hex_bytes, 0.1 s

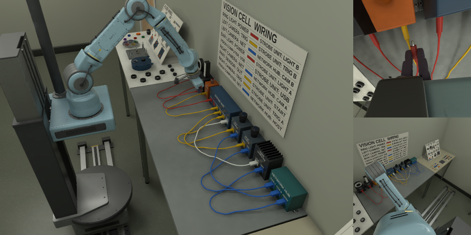R 100 791 1284, 27 96 8, 29 0 -96, 10. Base. Camera 863, -1 61 80, 100 1 0

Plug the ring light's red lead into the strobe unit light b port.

80B893805800800800FEE800800800
